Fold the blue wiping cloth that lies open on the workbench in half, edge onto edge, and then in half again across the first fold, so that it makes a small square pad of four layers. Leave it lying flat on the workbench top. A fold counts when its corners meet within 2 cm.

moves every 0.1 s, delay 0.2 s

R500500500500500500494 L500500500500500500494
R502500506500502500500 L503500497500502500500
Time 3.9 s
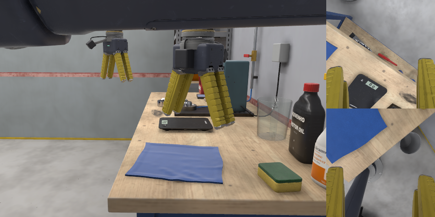C512 R517534378500600500567500425110e559481303 L456527496500600500433500574110e373484482

R505500515500505500481 L509501492500505500481
R509502528499509500500 L516503485499509500500
R512503539499513500470 L521505479499513500469
R513504545499515499500 L525507476499515500500
R514506546499515499479 L525510476499515499460
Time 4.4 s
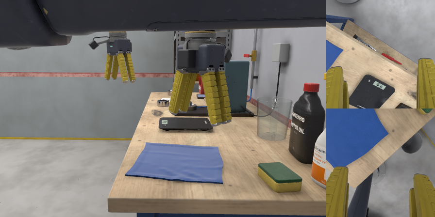C512 R520535387500600499559499419094e559481309 L461527491500600499441501581110e376485481

R514508546499515499500 L524512477499515499460e523516493
R514509546500515499481 L524514477499515499460e523518492
R514511545500515499500 L524517477498515500470e524518491
R514512545500515499480 L522518478499515500471e522519490
R514514545500515499500 L521520479499515499500
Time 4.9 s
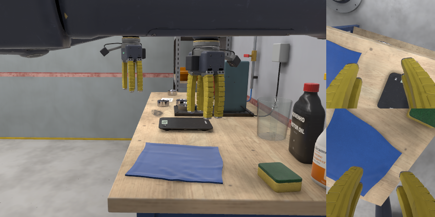C512 R527538411500600496534497406056e555482330 L474534478500600497466503594063e388491478

R513515544500515499491 L521521480499515499495
R513517543499515499500 L520523481499515499500
R513519543499515499500 L519525481499515499500
R513522542500515498500e478517538 L517527483499515499500
R513525540500515498500 L516528484499515499500
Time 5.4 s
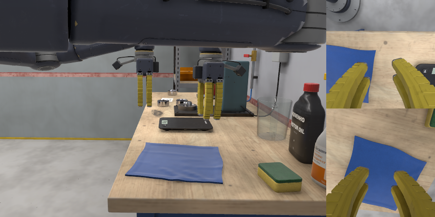C512 R534546435498600493506494400042e547486351 L486545467500600495494505600041e400502471

R510523533500513499500 L512524488499512500500
R506516522501509499500 L507517493500508500500
R503509511501505498500 L504508496500504499500
hold
L500501500
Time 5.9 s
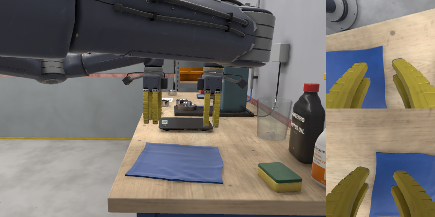C512 R539557451498600493484492402042e535494370 L492557461498600493516507599041e408512465

L500500500500500500500
R501500500 L500500500e501503498
hold
hold
R500502499 L500501500
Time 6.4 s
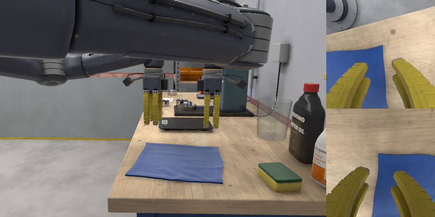C512 R540557452499600493483493402042e535494370 L492557461499600493516507598041e408514464

R500509498 L500509498
R500518496 L500518496
R500528495 L499528495
R500533496 L499533496
R500530498 L500531497
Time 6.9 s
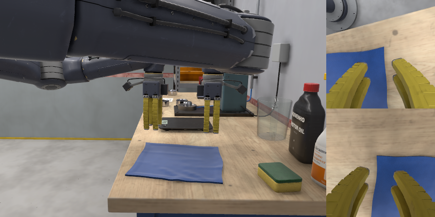C512 R540563451499600493483493402042e535496369 L492563460499600493516507598041e408517463

R500523500 L500523499
R500515500 L500515500
R500510500 L500510500
L500505500e500507497
hold
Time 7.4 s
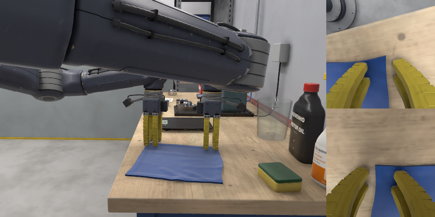C512 R540575450499600493483493402042e534505369 L492576459499600493516507598041e407526460

hold
R500502496500500500485 L499502497500500500485
R499503493500500500472 L498503493500500500472
R499505489 L498505489
R498506488500500501460 L498506488499500500460
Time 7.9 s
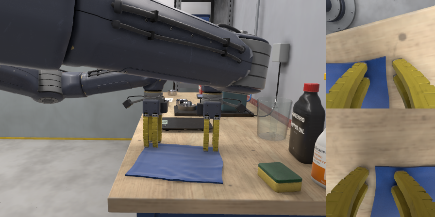C512 R539576449499600493483493402042e534505369 L492576458499600493516507598042e407527459

R498506489499500501460 L498507489499500500460
R499506492498500500462 L498507491499500501460
L499507493498500501460
Re499506499
R500503500
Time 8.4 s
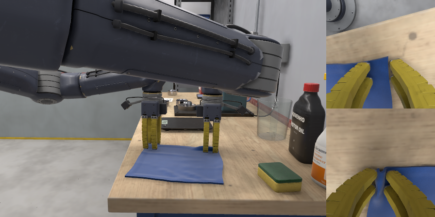C512 R539577445499600493483493402006e537506364 L491576454499600494517506598025e406528460

R500502499 L499502501
R500493498 L499493500
R500481496 L499482497501500500500
R499470487501500500500 L498471488
R497466478 L497466477501500500500
